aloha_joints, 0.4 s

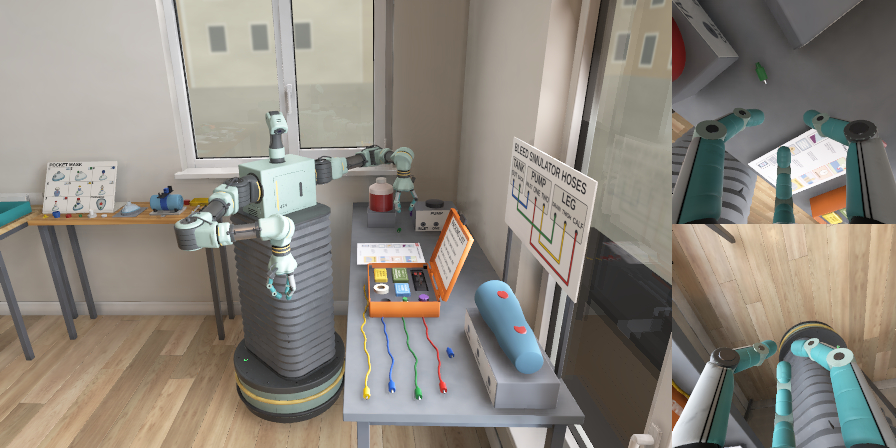R joints 82 58 -82 113 -131 113 17, 445 -304 83, 0 0 -100, -100 -1 0, 21, tips 0 -18 147, 16 9 147, -16 10 147. L joints 93 98 -83 121 -127 122 20, 286 502 146, 1 -1 -100, 78 63 0, 52, tips 0 34 147, 30 -17 147, -29 -17 146. Torso joints 290. Base. Camera 1549 -1056 828, -70 63 -35, 68 73 -3
[1.631, 1.714, -1.451, 2.109, -2.214, 2.124, 0.349, 0.36, 0.000, 0.034, 0.147, 0.030, -0.017, 0.147, -0.029, -0.017, 0.146, 1.437, 1.021, -1.437, 1.973, -2.278, 1.971, 0.294, 0.15, 0.000, -0.018, 0.147, 0.016, 0.009, 0.147, -0.016, 0.010, 0.147, 0.290, 0.000, 0.000, 0.000]

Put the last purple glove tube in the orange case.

[1.579, 1.892, -1.406, 1.872, -2.268, 2.152, -0.107, 0.37, 0.000, 0.034, 0.146, 0.030, -0.017, 0.147, -0.029, -0.017, 0.146, 1.437, 1.020, -1.438, 1.971, -2.279, 1.971, 0.293, 0.15, 0.000, -0.018, 0.147, 0.016, 0.009, 0.147, -0.016, 0.010, 0.147, 0.290, 0.000, 0.000, 0.000]
